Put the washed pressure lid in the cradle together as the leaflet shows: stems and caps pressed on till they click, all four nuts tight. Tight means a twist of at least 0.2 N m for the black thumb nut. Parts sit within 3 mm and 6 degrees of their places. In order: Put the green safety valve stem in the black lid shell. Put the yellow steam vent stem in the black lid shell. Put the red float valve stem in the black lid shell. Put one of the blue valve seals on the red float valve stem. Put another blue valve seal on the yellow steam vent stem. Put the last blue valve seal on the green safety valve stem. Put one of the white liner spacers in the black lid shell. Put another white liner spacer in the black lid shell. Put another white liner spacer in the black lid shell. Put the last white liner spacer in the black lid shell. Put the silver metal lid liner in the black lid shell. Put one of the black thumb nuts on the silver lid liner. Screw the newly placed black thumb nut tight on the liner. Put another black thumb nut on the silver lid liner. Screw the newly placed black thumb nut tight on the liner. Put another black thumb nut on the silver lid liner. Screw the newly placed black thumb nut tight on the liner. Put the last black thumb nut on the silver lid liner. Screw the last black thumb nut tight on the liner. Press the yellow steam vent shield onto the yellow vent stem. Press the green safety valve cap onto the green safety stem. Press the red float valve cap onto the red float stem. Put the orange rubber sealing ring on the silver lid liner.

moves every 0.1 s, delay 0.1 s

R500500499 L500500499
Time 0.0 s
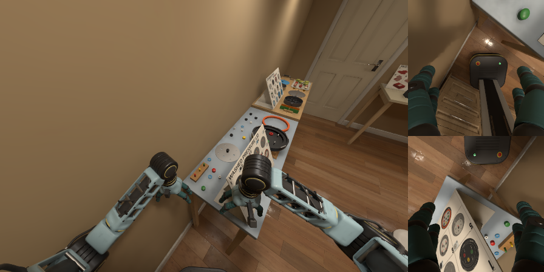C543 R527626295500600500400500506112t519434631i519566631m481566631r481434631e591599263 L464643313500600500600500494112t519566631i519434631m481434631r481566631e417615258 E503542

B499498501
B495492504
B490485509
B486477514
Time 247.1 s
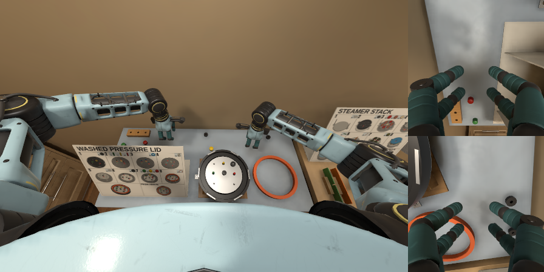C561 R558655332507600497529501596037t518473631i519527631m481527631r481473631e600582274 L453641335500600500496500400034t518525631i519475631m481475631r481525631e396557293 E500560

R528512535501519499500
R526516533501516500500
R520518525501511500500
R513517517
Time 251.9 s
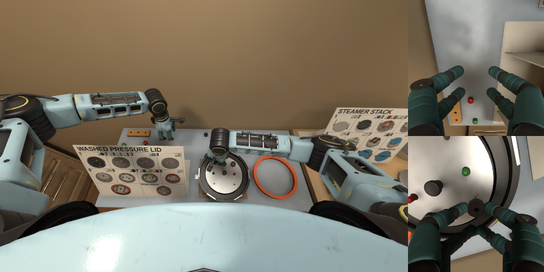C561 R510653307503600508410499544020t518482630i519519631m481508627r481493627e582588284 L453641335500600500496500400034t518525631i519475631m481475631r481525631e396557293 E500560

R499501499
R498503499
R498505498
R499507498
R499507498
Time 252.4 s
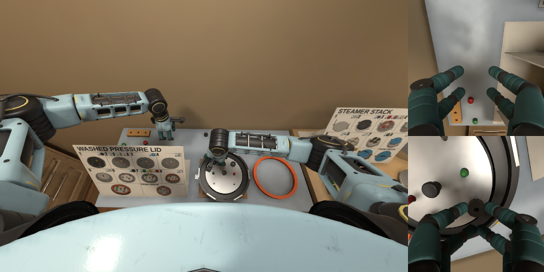C561 R510654307503600508410499544020t518482630i519519631m481508627r481493627e582588284 L453641335500600500496500400034t518525631i519475631m481475631r481525631e396557293 E500560

R500507499
R500506499
R500505499
hold
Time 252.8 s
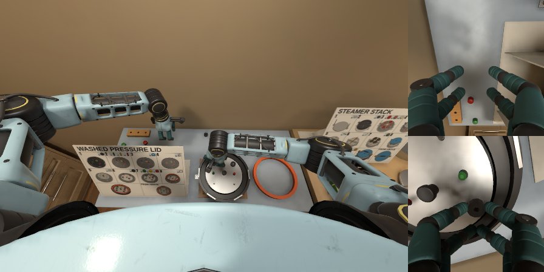C561 R510657307503600508410499544020t518482631i519519631m481508627r481493627e581589283 L453641335500600500496500400034t518525631i519475631m481475631r481525631e396557293 E500560

hold
hold
R500500499t500504499i500493498
R500499500500497500500t501500500i500501500m500499500r500499500
R498497501500482500500t500498500i500502500m500502500r500498500
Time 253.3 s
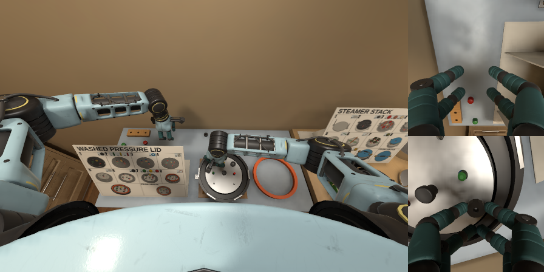C561 R510658307503600508410499544021t518482631i519519631m481508627r481493627e581589283 L453641335500600500496500400034t518525631i519475631m481475631r481525631e396557293 E500560

R496496502500463500500t500496500i500504500m500505500r500496500
R493497501500446500500t500496500i500504500r500495501
R491498500500435500500t500497500e498482516
R490499497500429500500t500499500i500501500m500506501r500493501e497480516
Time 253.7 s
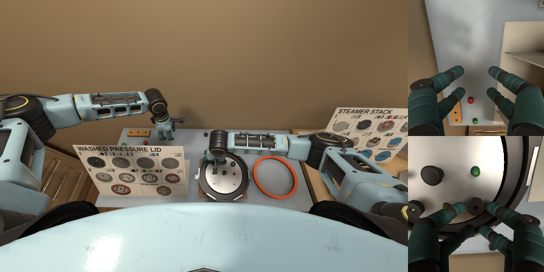C561 R508657307499600508400499499030t519477631i519523631m481512628r481489628e581586286 L453641335500600500496500400034t518525631i519475631m481475631r481525631e396557293 E500560

R490499495500427500500m500508502r500491502
R492500492500426500500m500508503r500491502
R494500491500427500500m500506502r500493502
R496500490500427500500m500504501
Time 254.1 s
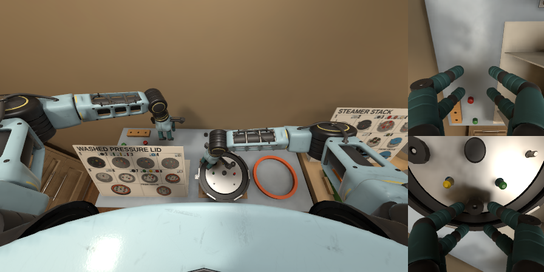C561 R504657305493600505437500422031t519477631i519524631m481520630r481480630e580580291 L453641335500600500496500400034t518525631i519475631m481475631r481525631e396557292 E500560

R498500489500428500500t500505500i500495500m500497501r500503501
R500500490500433500500m500497501
R501500491500445500500t500505500m500497501
R500500496500481500500t500498500i500495500m500496500r500504500
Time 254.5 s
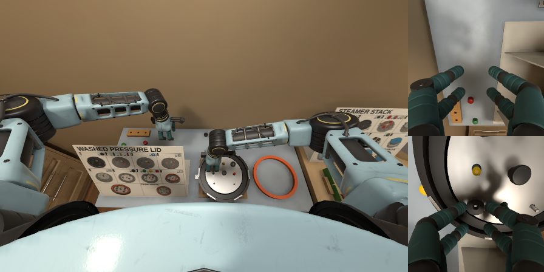C561 R503657302492600499507500400025t519480631i519520631m481519631r481481631e579575294 L453641335500600500496500400034t518525631i519475631m481475631r481525631e396557292 E500560

R500501502500520500500t500505499i500493498m500493498r500507498e500503499
R500501507500551500500t500515494i500479491m500480491r500521491
R501501509500566500500t500523489i500467482m500470482r500531482
R503500509500572500500t500524488i500465479m500473482r500527482
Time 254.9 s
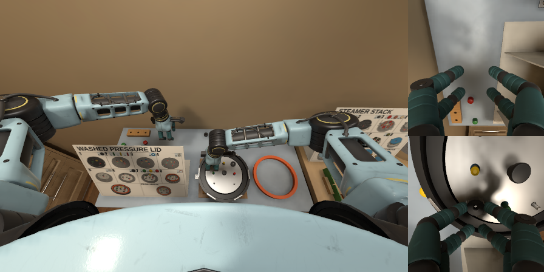C561 R503657303492600500493500400019t518482630i519518631m481507627r481494627e578575294 L453641335500600500496500400034t518525631i519475631m481475631r481525631e396557293 E500560

R505500508500573500500i500465480m500478486r500522486
R507500507500573500500t500523489i500464479r500522486
R509499505501574500500t500524489m500478486
R510499503501574500500e502516488
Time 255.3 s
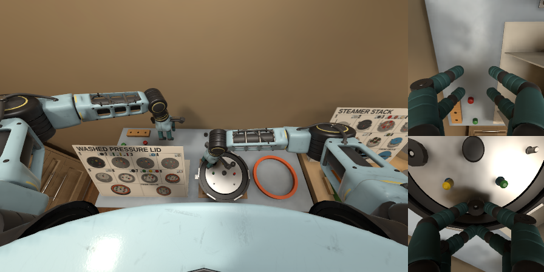C561 R505657307495600506419499442018t518483630i519517630m481506626r481496626e580581290 L453641335500600500496500400034t518525631i519475631m481475631r481525631e396557292 E500560

R510499501501573500500t500518492i500472486m500483490r500517490e501515488
R510499499501569500500t500506498i500490497m500494497r500506497e500515488
R508499497500558500500t500499500i500501500m500501500r500499500e500513489
R503498498500522500500t500497500i500503500m500503500r500497500
